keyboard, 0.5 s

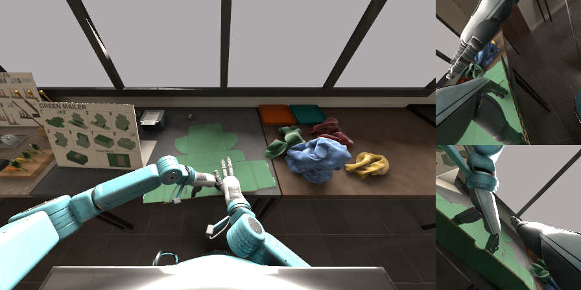R 37 522 242, -3 91 42, -7 -42 90, 30, tips 55 104 74, 27 144 97, 4 154 102. L -45 582 253, 0 100 0, -96 0 -29, 96, tips 15 12 123, 21 -106 124, 4 -107 126. Base. Head 0 49. Camera 1452, 0 75 66, 100 0 0

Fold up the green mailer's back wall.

R> thumb 1 0 0 L> a2 s17 e4 thumb 1 -4 1
